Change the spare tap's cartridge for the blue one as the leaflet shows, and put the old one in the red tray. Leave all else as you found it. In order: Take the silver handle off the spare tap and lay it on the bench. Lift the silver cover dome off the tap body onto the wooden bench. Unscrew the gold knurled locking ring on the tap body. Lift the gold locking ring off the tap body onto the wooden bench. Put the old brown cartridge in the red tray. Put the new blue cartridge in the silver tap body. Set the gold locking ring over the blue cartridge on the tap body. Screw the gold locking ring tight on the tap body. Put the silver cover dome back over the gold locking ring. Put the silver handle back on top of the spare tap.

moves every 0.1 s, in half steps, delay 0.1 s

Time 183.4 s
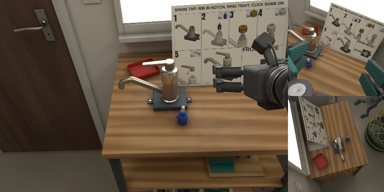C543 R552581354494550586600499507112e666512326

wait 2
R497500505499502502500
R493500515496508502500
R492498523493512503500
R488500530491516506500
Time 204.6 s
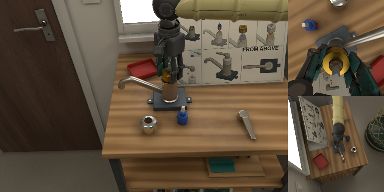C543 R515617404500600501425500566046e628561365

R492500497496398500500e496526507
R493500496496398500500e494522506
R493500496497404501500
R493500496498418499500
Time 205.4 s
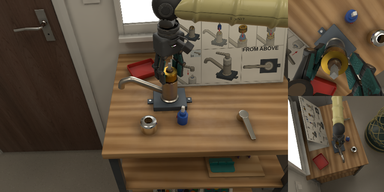C543 R514617404500600500413500451061e628568366

hold
R500498500
hold
hold
R500500500500536500500
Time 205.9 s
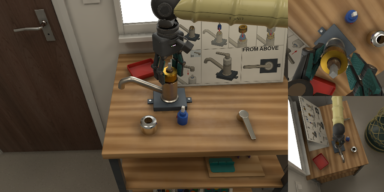C543 R514617404500600500413500450059e628568366

R500500500500572500500
R498498499500590500500
R498498499502598501500e499488497
R500500500503600499500
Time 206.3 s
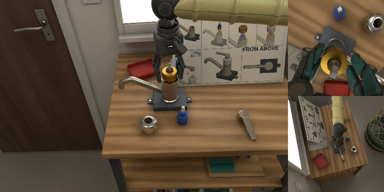C543 R514617404500600500400500494059e628565366

R500500500501600498500
R499498497500600500500
R499500497500602500500
R500500500503602499500
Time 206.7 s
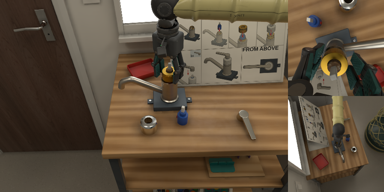C543 R514617404500600500425500566059e628561365

R500498500503600499500e499482494
R500500500500600500500
R500500500500600500500
R500500500502600501500
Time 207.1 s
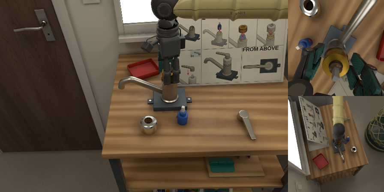C543 R514617404500600500493500600059e627557363

R498498499503600499500
R501498498501602498500
R500498500500602500500e497482493
R500500500502600501500
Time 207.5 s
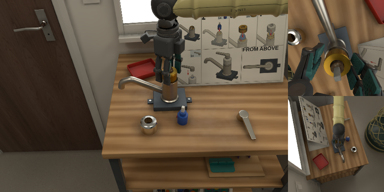C543 R514617404500600500565500576059e626551361

R500500500503600499500
R498498499501600498500
R499498497500600500500
R502500501502602501500
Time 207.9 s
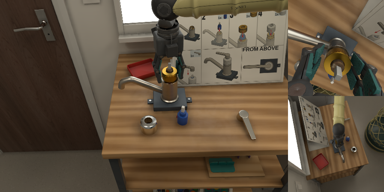C543 R514617404500600500600500508059e625546359

R502500501503604499500
R498498499501604498500
R498498499501604498500e488472485
R500498500500600500500
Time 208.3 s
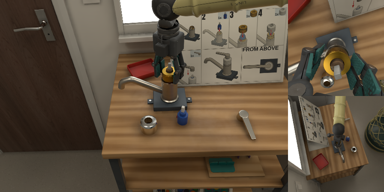C543 R514617404500600500576500434059e622539356

R503500499502584501500
R501498498503560499460
R498498499500530500460
R497498501500508500460
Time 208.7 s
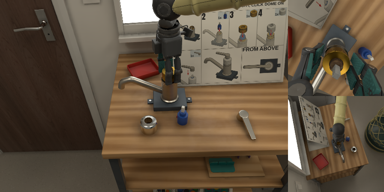C543 R515617404500600500522500402059e620534353

R500502500500500500490
R500502500500488500490
R500502500500456500490
R500500500498424499500
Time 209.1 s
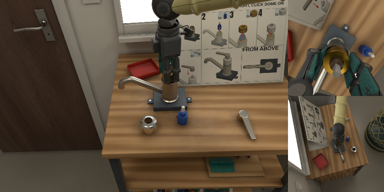C543 R514617404500600500521500402047e620534353

R500500500498406499500
R500500500497396501500
R499500502497394501500
R499500502497394501500
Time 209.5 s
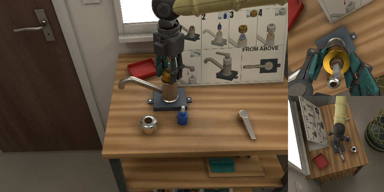C543 R515617404500600501577501437047e623539356

R498500503498394499500
R498500503498396499500
R498500503498396499500
R497500505500396500500e505534515
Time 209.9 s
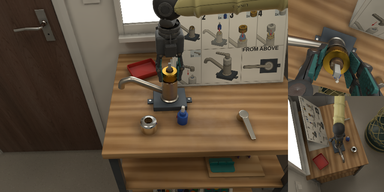C543 R515617404500600500599500511047e626546359

R495500504500398500500
R495500504499398502500
R495500504499396502500
R495500504498398503500
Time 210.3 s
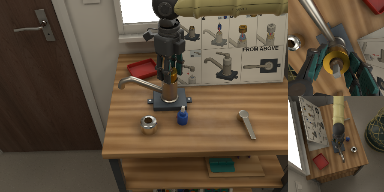C543 R515617404501600500563500578047e627552362

R493500503498398503500
R493500503498396503500
R494500501498396503500
R494500501496398502500
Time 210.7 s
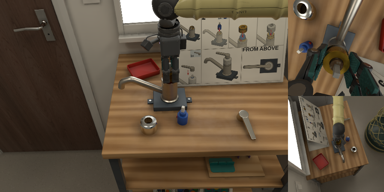C543 R516617404501600501490499599047e627557363

R493500500496398502500
R493500500496396502500e499530509
R494500498496396500500
R496500500496398500500
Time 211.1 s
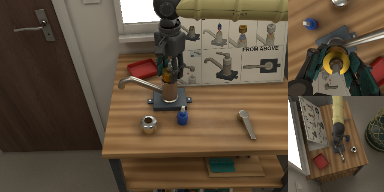C543 R516617404500600501423499563047e629562365

R496500500498398499500
R496500500498398499500
R497500498498404499500
R497500498498420499500
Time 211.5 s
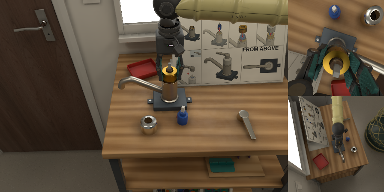C543 R515617405500600500400500491047e629566366

R497500498500444500515
R498500499500474500512
hold
hold
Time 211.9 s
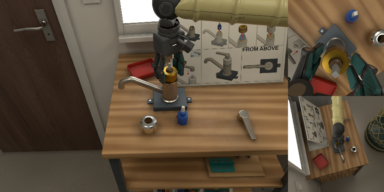C543 R515617404500600500413500451063e628567366

R500500500500516500500
R498500499500548500500e500500500
R498498499500578500500
R500498500501594498500
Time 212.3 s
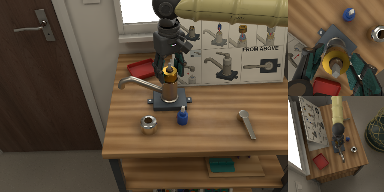C543 R515617404500600500406500466059e628567366

R499498497501598498500
R499500497500600500500
R500500500502600501500e499486497
R500500500503602499500
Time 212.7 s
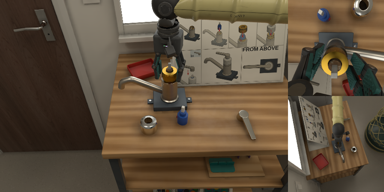C543 R515617404500600500408500539059e628563365

R498500499500602500500
R498498499500600500500
R501498498501600498500
R499500497503600499500e499484494
